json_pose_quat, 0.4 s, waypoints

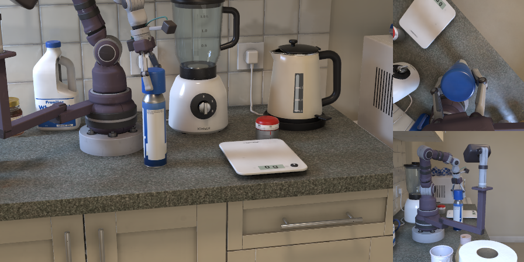R 180 -45 206, 23 6 -97, 27 -96 0, 56. Camera 1094 -1198 571, -54 78 -31, 82 57 -1
{"arm": {"position": [0.180, -0.045, 0.206], "rotation": [0.016, -0.983, -0.136, -0.122], "gripper": 0.056}}

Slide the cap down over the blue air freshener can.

{"arm": {"position": [0.180, -0.045, 0.192], "gripper": 0.047}}
